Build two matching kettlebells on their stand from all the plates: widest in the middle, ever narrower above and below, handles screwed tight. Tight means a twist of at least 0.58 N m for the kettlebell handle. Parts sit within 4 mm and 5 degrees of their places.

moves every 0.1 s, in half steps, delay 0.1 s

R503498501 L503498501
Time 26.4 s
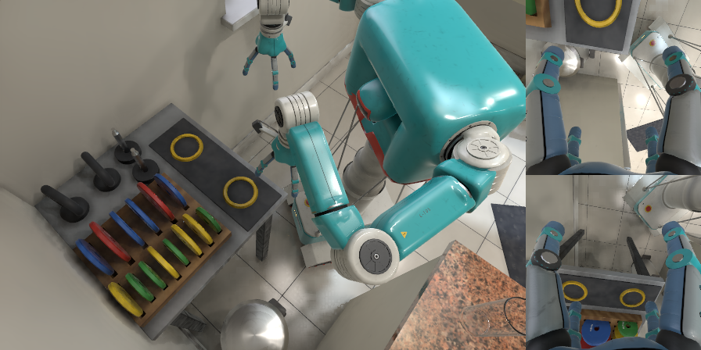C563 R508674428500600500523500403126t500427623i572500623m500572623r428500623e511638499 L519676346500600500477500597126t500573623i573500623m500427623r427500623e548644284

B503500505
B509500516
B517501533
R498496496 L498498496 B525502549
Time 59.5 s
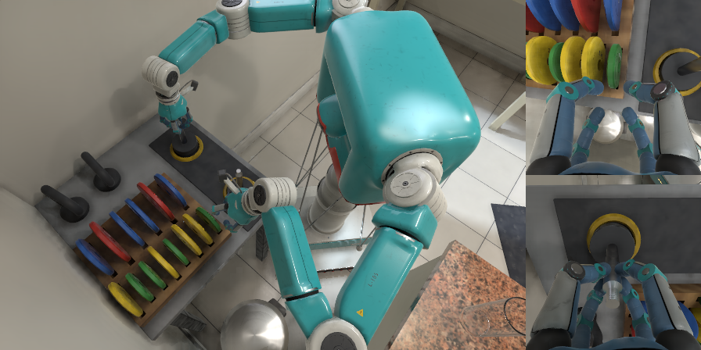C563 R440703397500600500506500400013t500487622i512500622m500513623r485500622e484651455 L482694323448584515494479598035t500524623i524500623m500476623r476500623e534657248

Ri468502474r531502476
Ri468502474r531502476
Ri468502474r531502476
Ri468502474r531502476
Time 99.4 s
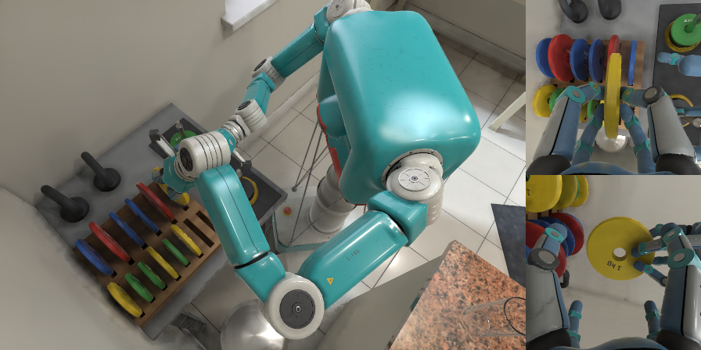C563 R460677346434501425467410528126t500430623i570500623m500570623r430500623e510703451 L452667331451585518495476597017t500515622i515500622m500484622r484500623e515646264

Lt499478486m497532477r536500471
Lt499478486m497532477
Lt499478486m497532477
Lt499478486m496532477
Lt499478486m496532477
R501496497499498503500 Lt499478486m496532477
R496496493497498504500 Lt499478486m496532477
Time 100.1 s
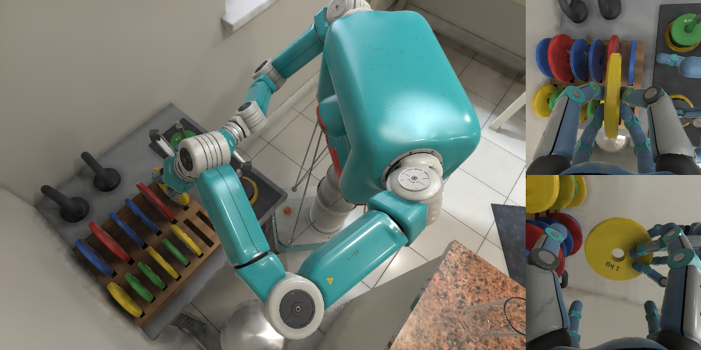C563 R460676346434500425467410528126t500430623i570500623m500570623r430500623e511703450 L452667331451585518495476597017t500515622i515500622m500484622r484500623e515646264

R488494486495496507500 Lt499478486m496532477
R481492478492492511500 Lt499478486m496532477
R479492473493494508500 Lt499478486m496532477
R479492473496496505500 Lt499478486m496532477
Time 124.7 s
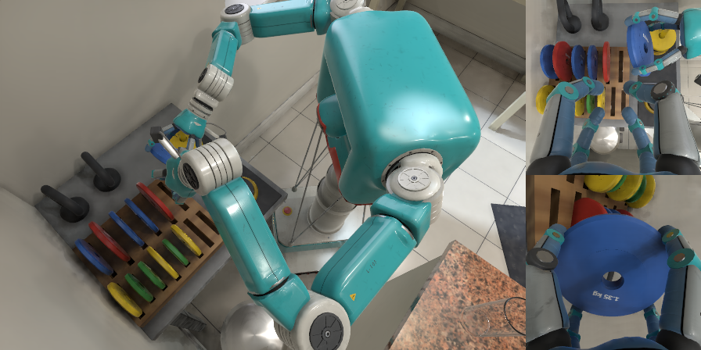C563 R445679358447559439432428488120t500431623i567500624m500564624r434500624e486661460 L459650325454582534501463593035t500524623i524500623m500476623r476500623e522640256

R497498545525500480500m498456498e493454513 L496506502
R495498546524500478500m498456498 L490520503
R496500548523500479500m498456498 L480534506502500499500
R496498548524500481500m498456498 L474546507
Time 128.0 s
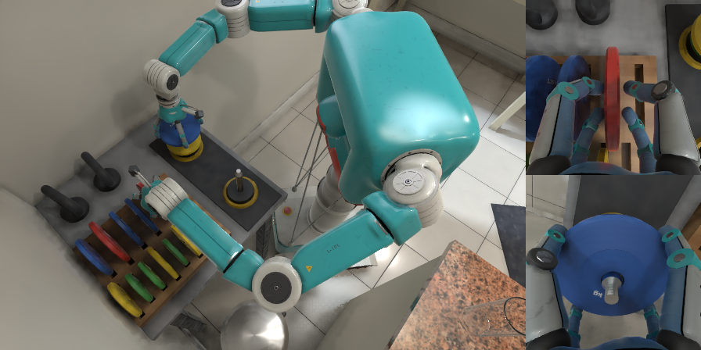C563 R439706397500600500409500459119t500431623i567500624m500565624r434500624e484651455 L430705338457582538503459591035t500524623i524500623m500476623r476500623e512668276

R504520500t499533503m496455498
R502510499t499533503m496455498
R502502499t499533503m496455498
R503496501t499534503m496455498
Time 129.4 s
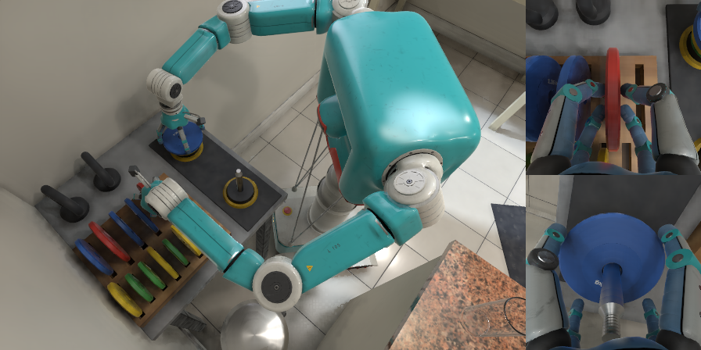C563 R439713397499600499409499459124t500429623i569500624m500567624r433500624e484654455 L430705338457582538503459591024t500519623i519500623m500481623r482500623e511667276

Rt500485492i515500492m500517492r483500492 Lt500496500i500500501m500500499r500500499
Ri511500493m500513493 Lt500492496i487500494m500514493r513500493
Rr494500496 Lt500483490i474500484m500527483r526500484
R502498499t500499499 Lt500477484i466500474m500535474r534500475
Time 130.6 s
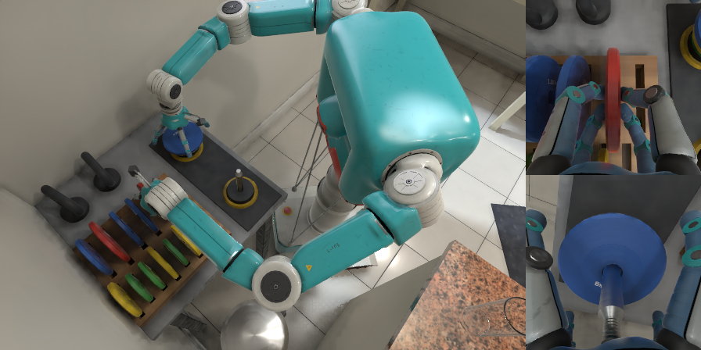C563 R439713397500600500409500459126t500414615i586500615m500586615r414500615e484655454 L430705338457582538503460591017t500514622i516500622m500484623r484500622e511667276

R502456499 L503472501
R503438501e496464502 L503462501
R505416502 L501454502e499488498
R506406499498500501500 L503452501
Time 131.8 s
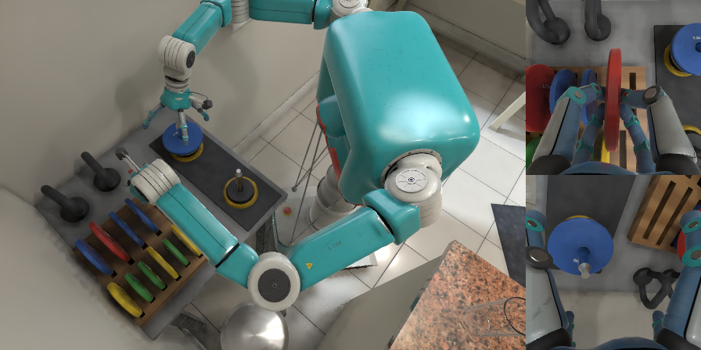C563 R443687387480595477411472463126t500414615i586500615m500586615r414500615e484645465 L430684338457582538503460591014t500512621i514500622m500485623r485500622e509657276

R521488466474500523500e507514521 L506426499
R521490464473500521500 L512426498
R520488465475500520500 L528434492
R521488466476500522500 L546446484
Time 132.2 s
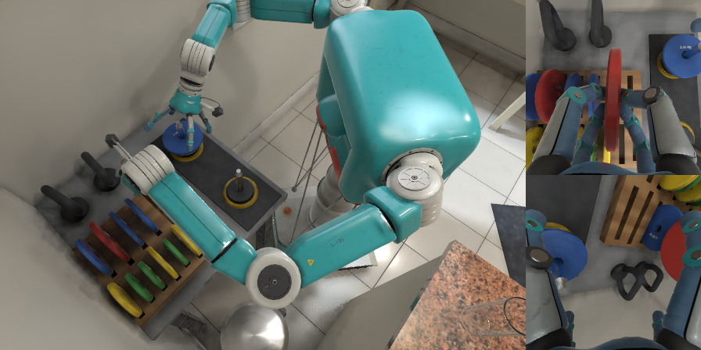C563 R446685379465584459417452471126t500414615i586500615m500586615r414500615e486649469 L430671338457582538503460591014t500512621i514500622m500485623r485500622e508650276

R520488465476502522500 L561460479e524504460
R520488465474502523500 L570470478
R520488465474500523500 L568480479
R520488465475500520500 L560480481
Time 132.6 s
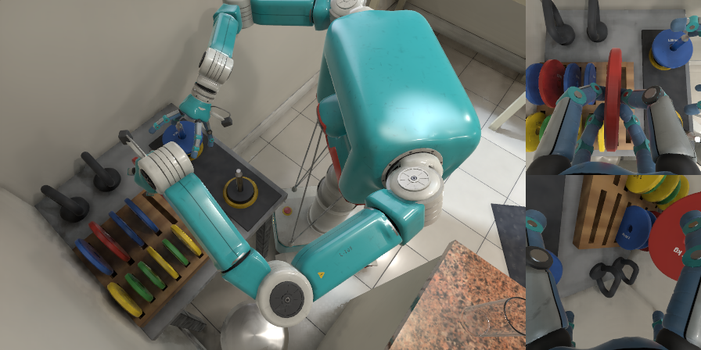C563 R450683371452569445426435482126t500414615i586500615m500586615r414500615e487656470 L442665334457582538503460591014t500512621i514500622m500485623r485500622e512649268

R521488466475500520500 L544484485
R521490466476500522500 L528486489
R520492465474500523500 L514486497
R520490465474500523500e516560480
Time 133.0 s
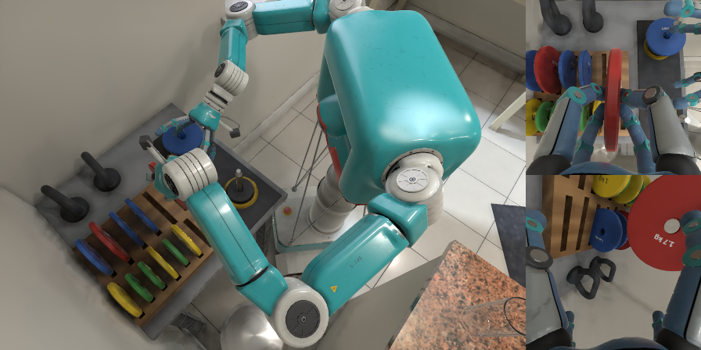C563 R453681363443549434438422496126t500414615i586500615m500586615r414500615e489666469 L451664331457582538503460591014t500512621i514500622m500485623r485500622e517650262

R520488465476502522500 L504488500
R519488463476502522500
R517488464474500523500
R518490466476500522500
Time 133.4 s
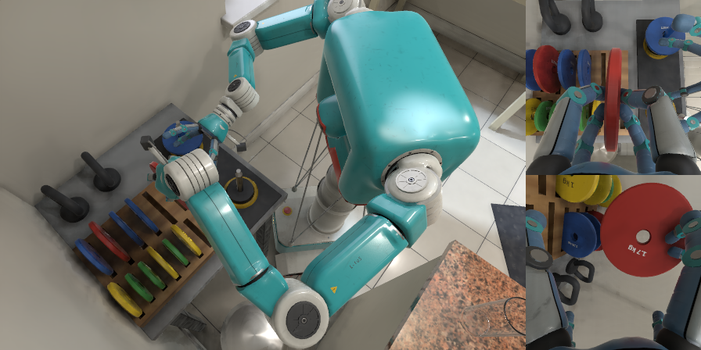C563 R457679354436526427451414512126t500414615i586500615m500586615r414500615e494680463 L451664331457582538503460591014t500512621i514500622m500485623r485500622e517650262

R516492471478502519500
R515492476483502516500
R512494484488500511500
R509494491492500506500e511514492
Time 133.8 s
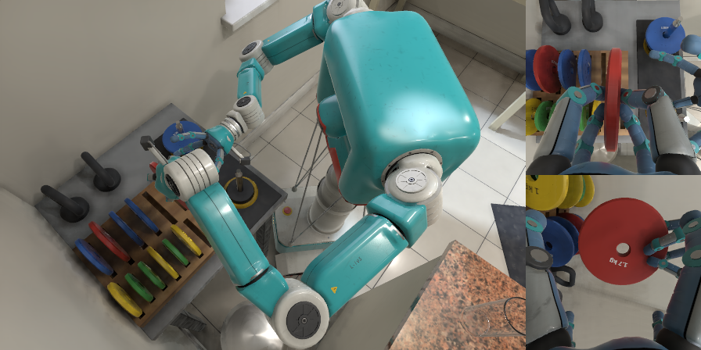C563 R459677348434505425463411527126t500414615i586500615m500586615r414500615e501692457 L451664331457582538503460591014t500512621i514500622m500485623r485500622e517650262

hold
R504496500499500503500
hold
hold
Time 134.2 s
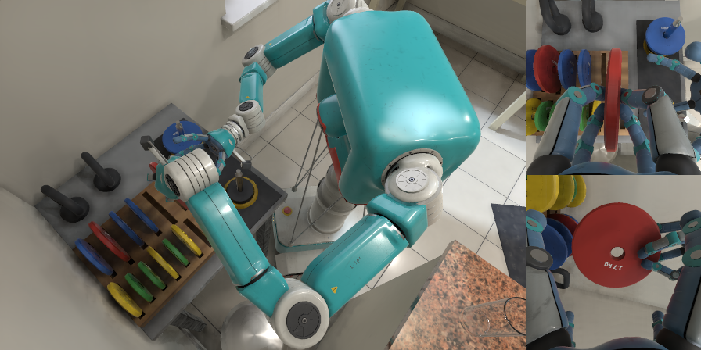C563 R460677346434500425466411530126t500414615i586500615m500586615r414500615e502694455 L451664331457582538503460591014t500512621i514500622m500485623r485500622e517650262

R499494494499502498500
R494490485500504496500
R486488474502506495500
R481486465501508493500
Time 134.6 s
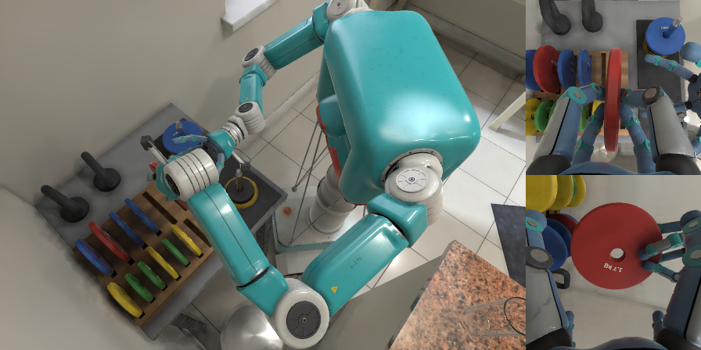C563 R459676345433501426465411530126t500414615i586500615m500586615r414500615e502694453 L451664331457582538503460591014t500512621i514500622m500485623r485500622e517650262

R478490467
R480492472
R481496476
R481498478
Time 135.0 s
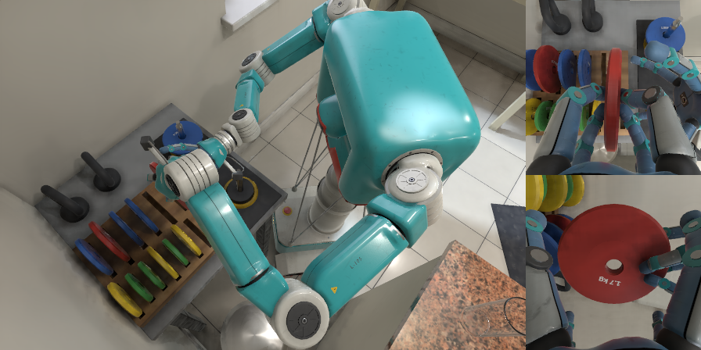C563 R454675338430504429463412531126t500414615i586500615m500586615r414500615e500691445 L451664331457582538503460591014t500512621i514500622m500485623r485500622e517650262

R483498482e493486483
R488496486
hold
hold
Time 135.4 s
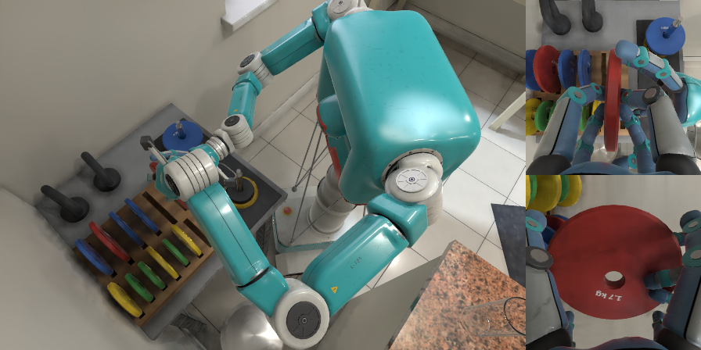C563 R449675333430504428463412531126t500414615i586500615m500586615r414500615e499689440 L451664331457582538503460591014t500512621i514500622m500485623r485500622e517650262

hold
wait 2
Rt500507504i497500503m500493504r504500503
hold
Ri496500503m500494504r504500503
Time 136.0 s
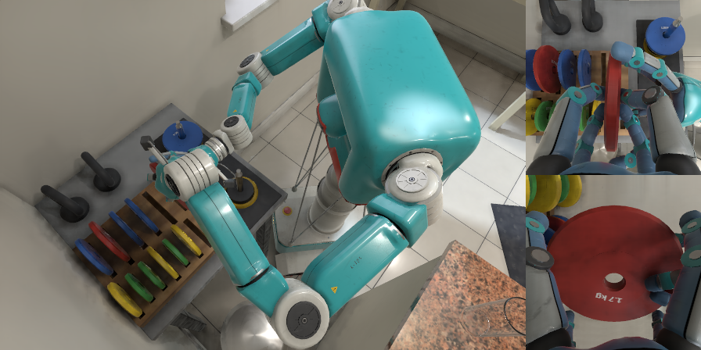C563 R449676333430504428463412531126t500417617i585500616m500583617r416500616e499689440 L451664331457582538503460591014t500512621i514500622m500485623r485500622e517650262

Rt500503502i494500504m500496503r505500503
Rt500502502i493500504m500496503r505500503
Rt500502502i494500504m500494503r505500503
Rt500503502i494500504m500499501r504500503
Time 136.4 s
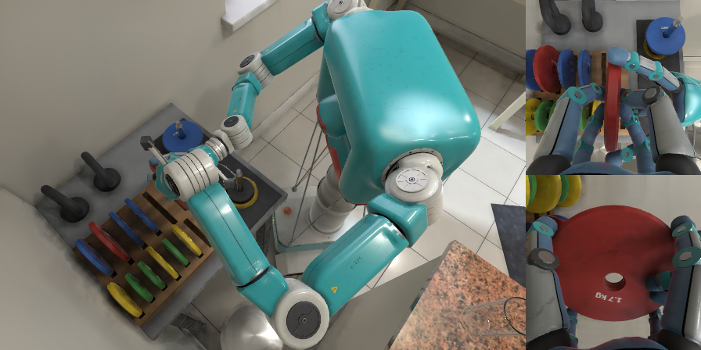C563 R449676333430504428463412531126t500422620i579500620m500579620r421500619e499689440 L451664331457582538503460591014t500512621i514500622m500485623r485500622e517650262

Rt500500499i499500501m500499500r504500503
Rt500505501i488500504m500488504r508500503
Rt500516505i471500508m500470508r525500507
Rt500528507i454500507m500454507r542500506
Rt500530507i451500506m500451506r545500506 L507484501503502501500
R502496499r544500505
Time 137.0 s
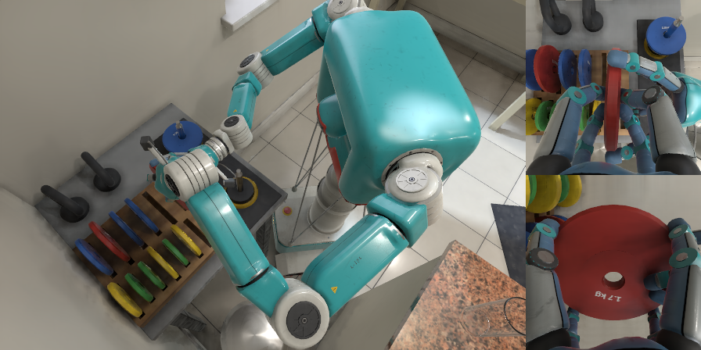C563 R449676333430504428463412531126t500425621i576500621m500575621r425500621e499689440 L451664331457582538503460592014t500512621i514500622m500485623r485500622e517650262

R502496499m500452505
L504494503501500502500t500484489i473500480m500530478r530500479
Lt500493495i485500490m500517489r517500490
Lt500505501i501500499m500500498r500500499
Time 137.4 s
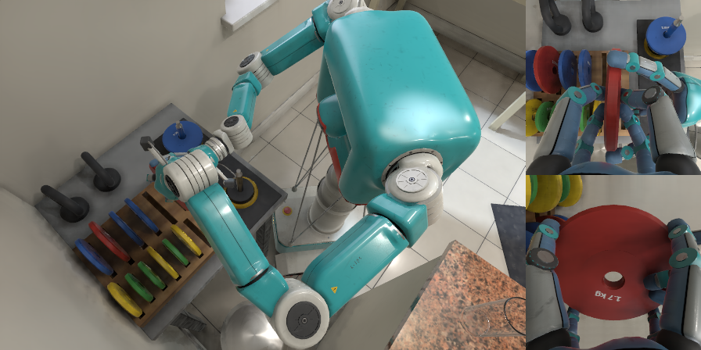C563 R449676333430504429463412531126t500424621i576500621m500575621r425500621e499689440 L451664331457582538504460592014t500512621i514500622m500485623r485500622e517650262

Lt500509502i508500501m500494500r494500501
Lt500511503i509500501m500493500r492500501
Lt500508502m500495500r492500501
Lt500502501i504500500m500497500r497500500
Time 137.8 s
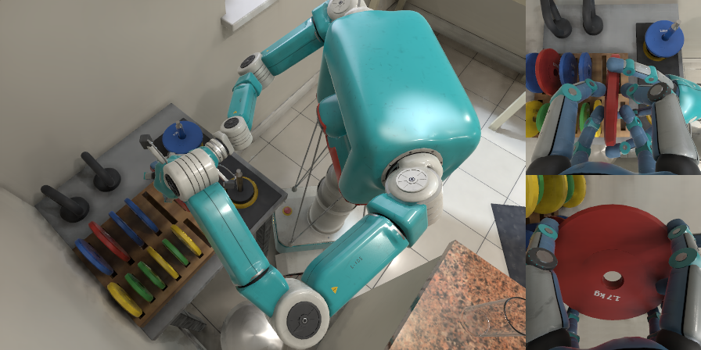C563 R449678333430505429463412531126t500423621i575500622m500574622r425500621e500689441 L451663331456581539504459591030t500522623i522500623m500478623r479500623e517650262

Li501500500
Li499500500r501500500
Li498500500m500501500
Ri453499505m500455505r544499505 L508494498m500502500
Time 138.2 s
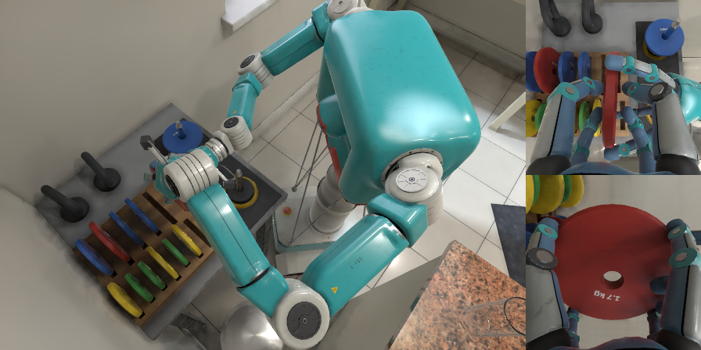C563 R449677333430504429463412531126t500423621i575500622m500574622r425500621e499689440 L451663331457582539504459591033t500522624i523500623m500476623r478500623e518650261

Rt500531506i453499505r543499505 L511486494t500499500
Ri453499505r543499505 L513476491
Ri454498505r544498505 L516468487
Ri454498505r544498505 L519466485
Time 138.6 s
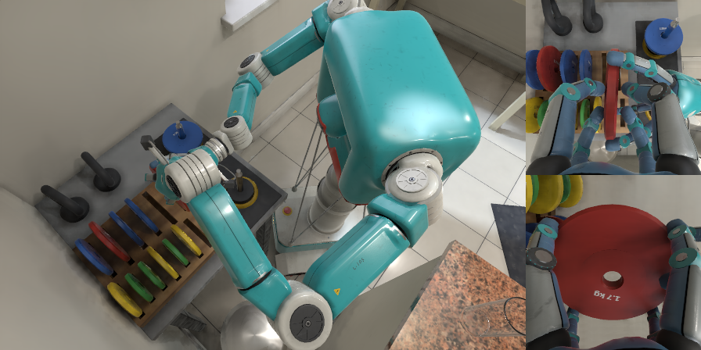C563 R449676333430504428463412531126t500423621i575500622m500574622r425500621e499689440 L452661329457582538504459591031t500522623i522500623m500477623r478500623e518649260

Ri454498505r544498505 L521464484
Ri454498505r544498505 L521460484t500503500i502500500m500498500r498500500
Ri454498505r544498505 L525454482
R504490503502500499500i454498505r544498505 L523458483i502500500r498500500
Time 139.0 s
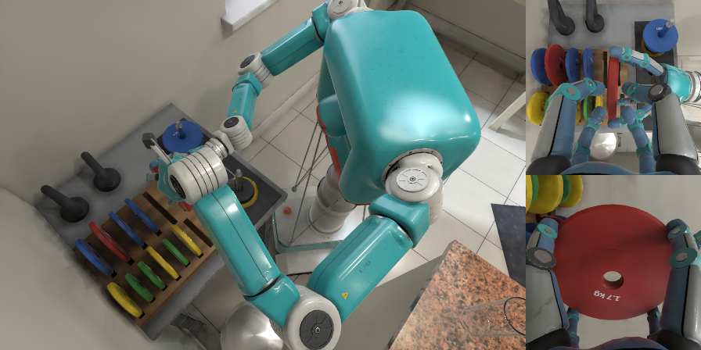C563 R449676333430504428463412531126t500423621i575500622m500574622r425500621e499689440 L456653325457582539504459591032t500523624i523500623m500477623r477500623e520645258

R504490507504500498500i454497505r544497505 L518468488
R501490515506500494500t500532506i454497505r544497505 L512480493
R501490522510498490500i454497505r543497505
R499490528514498488500t500530507i452500505m500453505r545500506
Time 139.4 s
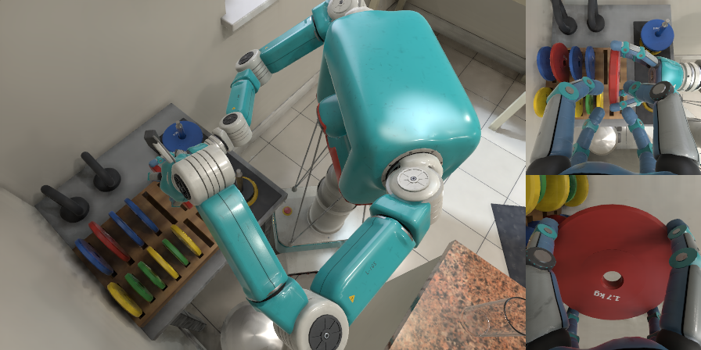C563 R449677335431510429460413527126t500423621i575500622m500574622r425500621e498687442 L459648323457582538504459591035t500524624i524500623m500476623r476500623e522642256

R496492534518498486500
R496492539518498483500
R497492540520498482500
R497492538521498484500
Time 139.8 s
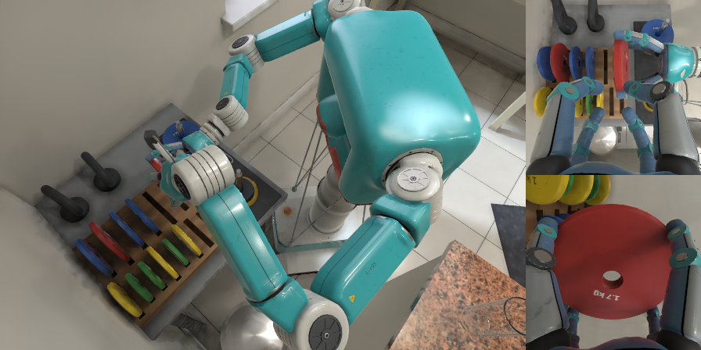C563 R447678343434528430449415515126t500423621i575500622m500573622r425500621e492679449 L459648323457582538504459591035t500524624i524500623m500476623r476500623e522642256

R497492538521498484500e477446528
R497492538518498483500
R495490537518500483500
R495490537520500482500
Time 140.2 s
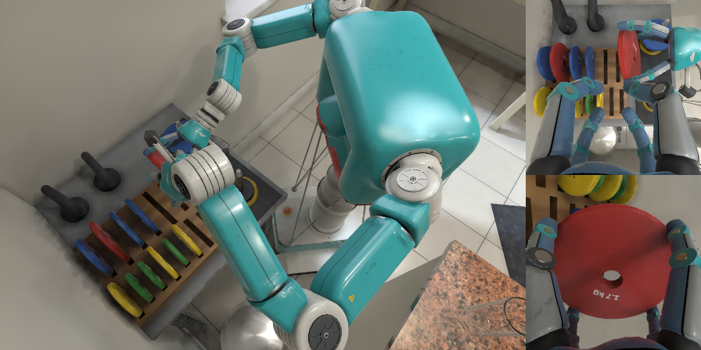C563 R446679351440546435438422501126t500423621i575500622m500573622r425500621e488669455 L459648323457582538504459591035t500524624i524500623m500476623r476500623e522642256

R497490538520498482500
R497490538518498483500
R496490539519498485500
R496492539521498484500
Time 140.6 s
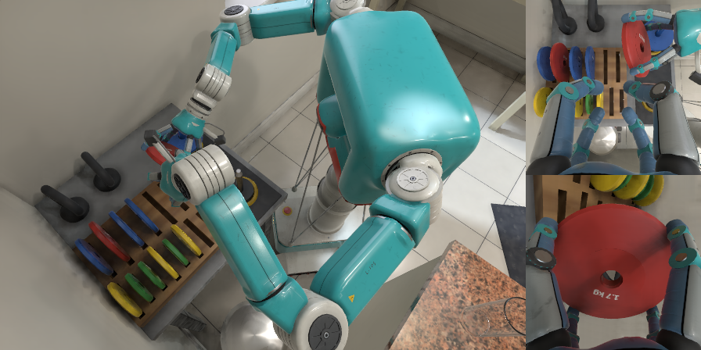C563 R445680358448563443428431489126t500423621i575500622m500573622r425500621e486660458 L459648323457582538504459591035t500524624i524500623m500476623r476500623e522642256

R497492538520498482500e494460510
R499490537518500483500
R499488532516500487500
R500488525512498489500
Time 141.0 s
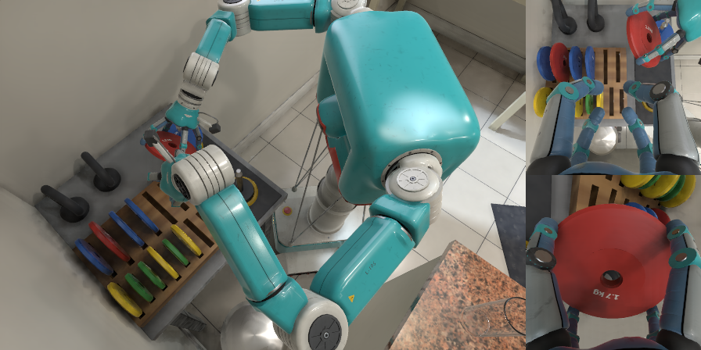C563 R443682366458577453420444479126t500423621i575500622m500573622r425500621e484653460 L459648323457582538504459591035t500524624i524500623m500476623r476500623e522642256

R500488518508498494500
R503488510505500497500
R505486504
hold
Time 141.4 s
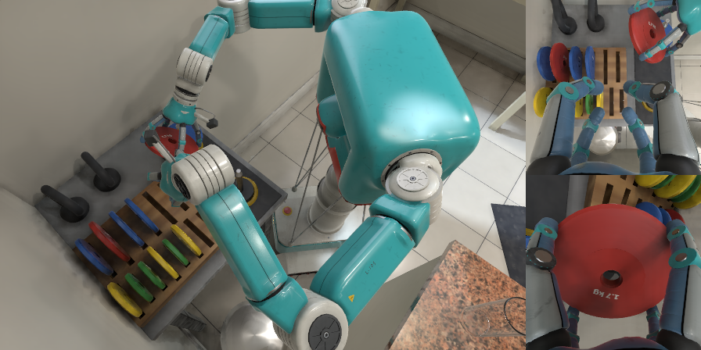C563 R443682369462582457418449475126t500423621i575500622m500573622r425500621e484651460 L459648323457582538504459591035t500524624i524500623m500476623r476500623e522642256

hold
hold
R504488507502500499500 L498504501
R504490512504500495500 L491512500
R501490520507500492500 L480528497
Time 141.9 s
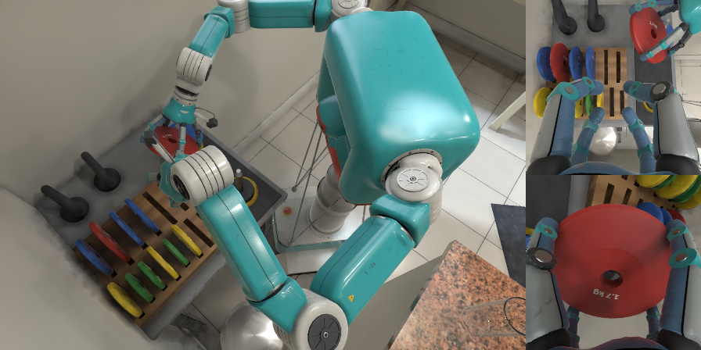C563 R443682370463583458417450474126t500423621i575500622m500573622r425500621e484651460 L458649323457582538504459591035t500524624i524500623m500476623r476500623e522642256

R501492527512498489500 L470542495
R500492534516498487500 L461554496
R501494540519498485500 L456562494
R498496542520498482500 L454564495500498500500
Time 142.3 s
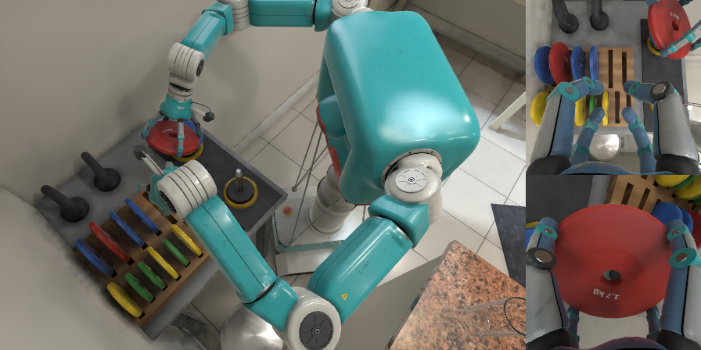C563 R442684376471590467414461469126t500423621i575500622m500573622r425500621e484649460 L450660322457582539504459591035t500524624i524500623m500476623r476500623e521647257

R498496542520498482500 L454562495
R499494541518498483500 L453562493
R499496541520500482500 L453562493
R498496539520500482500 L457560496
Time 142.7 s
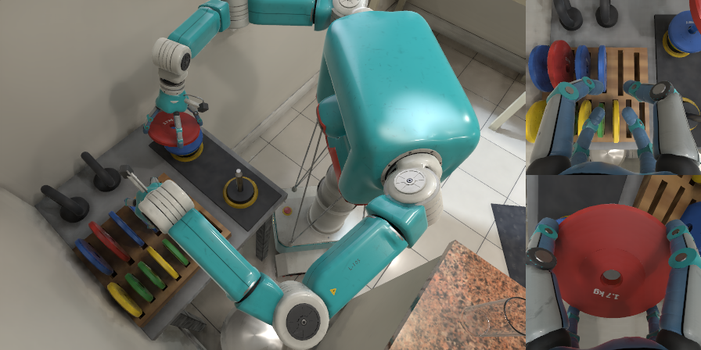C563 R441686386484597480410478463126t500423621i575500622m500573622r425500621e484646459 L439675320457582538503459591035t500524624i524500623m500476623r476500623e518654261

R498496539520498482500 L462562500
R497494538519498485500 L466558505
R498496535518498486500 L472552511
R500498525513500491500t500530506m500453504 L478550514
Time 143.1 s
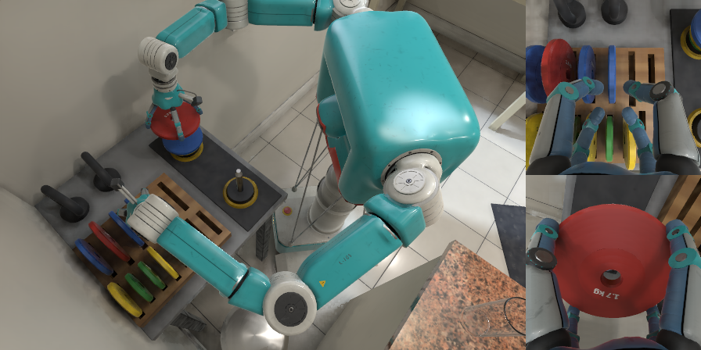C563 R440688394497600495409495460126t500423621i575500622m500573622r425500621e483644456 L430689321457582538503459591035t500524624i524500623m500476623r476500623e515660266

R503500514508500494500 L483548516
R504502507 L490536515
R505502504 L496520509
R504496503 L500506504
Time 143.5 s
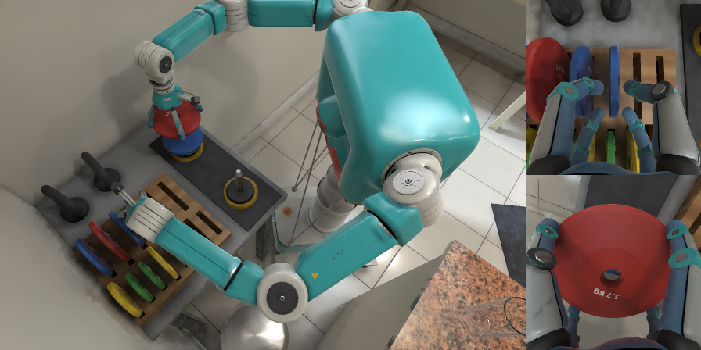C563 R439692397501600500409501459126t500424621i575500622m500573622r425500621e483645454 L426699324457582538503459591035t500524624i524500623m500476623r476500623e513664272

hold
hold
hold
R504490498502500499500 L502502504
R503496496i452501504r545501505 L500510509498500501500
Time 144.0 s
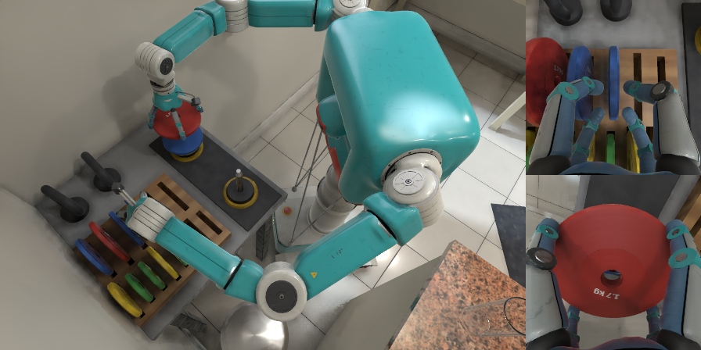C563 R439693397501600500409501459126t500424621i575500622m500573622r425500622e483645455 L425699324457582538503459591035t500524624i524500623m500476623r476500623e513665272

R503506496 L496516514
R504512498501500502500t500529506i452501504r545501505 L491518514
R504514500i452501504r545501505e500502500 L490520512
R504514500i452501504r545501505 L492520511
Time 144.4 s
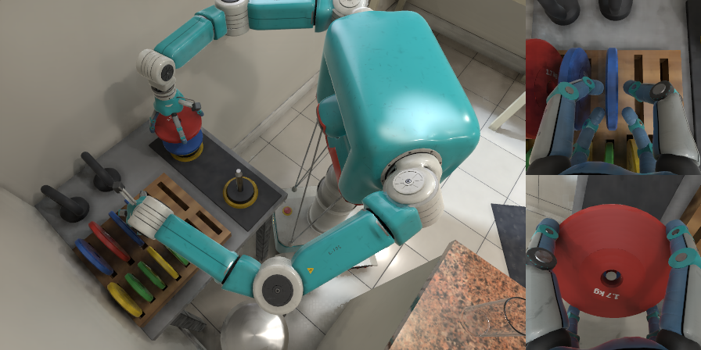C563 R439697397501600501409501459126t500424621i575500622m500573622r425500621e483648454 L423704327457582537503460592035t500524624i524500623m500476623r476500623e512666275

R503516501 L493518508
R503520501 L494514510
R503526501 L498506505
R504528500
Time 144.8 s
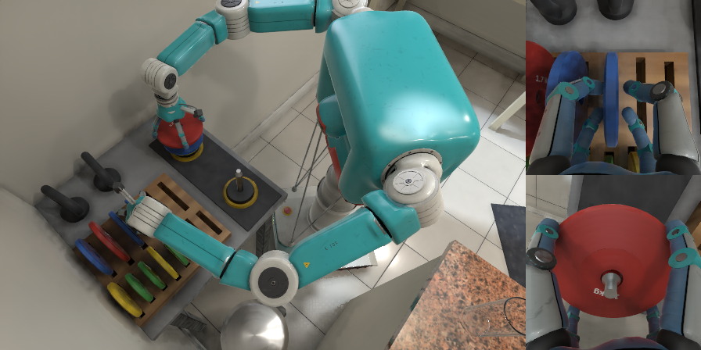C563 R439705397501600501409501459126t500424621i575500622m500573622r425500621e484650454 L421709329457582537503460592035t500524624i524500623m500476623r476500623e510668279

R504526500
R502518499 L503494501
R502506499
R504498500
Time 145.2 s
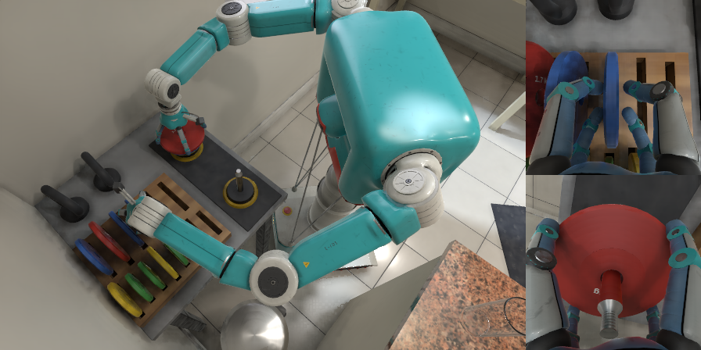C563 R439713397501600501409501459126t500424621i575500622m500573622r425500621e484655453 L421709329457582537503460592035t500524624i524500623m500476623r476500623e510668279

R504494500
hold
hold
Rt500515505i476500506m500477506r523500506 Lt500494500i495500500m500505500r505500500
Rt500499500i500500501m500500501r500500501
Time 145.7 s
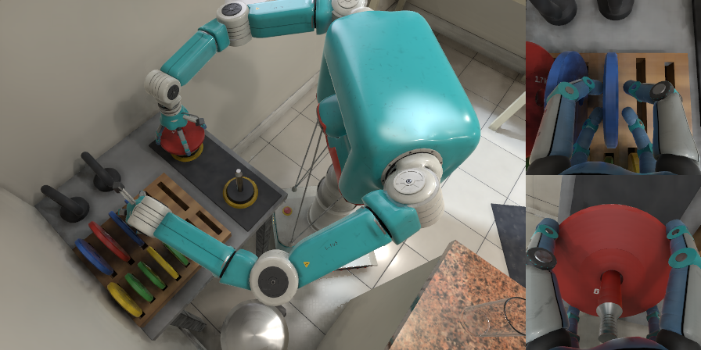C563 R439713397501600501409502459126t500424621i574500622m500573622r425500621e484655453 L421709329457582537503460592035t500524624i524500623m500476623r476500623e510668279

Rt500498500i501500499m500501500r499500499 Lt500494500i495500500m500505500r505500500
Rt500496498i504500497m500504498r496500497 Lt500494500i494500500m500501500r505500500
Rt500496498i505500497m500504498r496500497 Lt500494500i495500500m500499500r505500500
Rt500493494i509500494m500509494r491500494 Lt500499500i499500500r505500500
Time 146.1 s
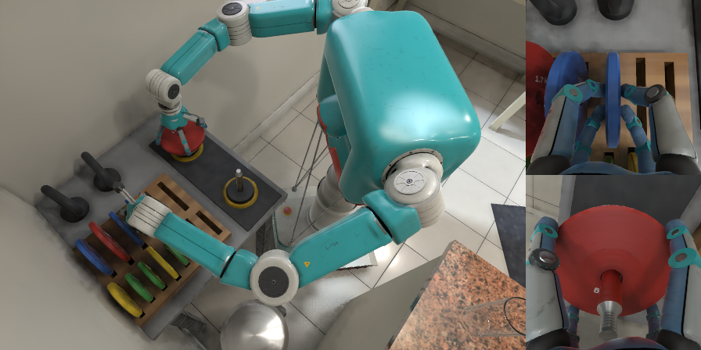C563 R439712397501600501409501459126t500422621i575500621m500575622r423500620e484655453 L421709329457582537503460592025t500517624i519500624m500480624r481500623e510668279

Rt500492494i510500494m500510493r490500494 Lt500500499r503500500
Rt500495496i506500496r494500496 Lt500489494i484500492m500515493r513500493
Ri503500498r498500499 Lt500479488i471500482m500528484r525500483
Ri501500499m500502499 Lt500474483i463500473m500535476r533500474
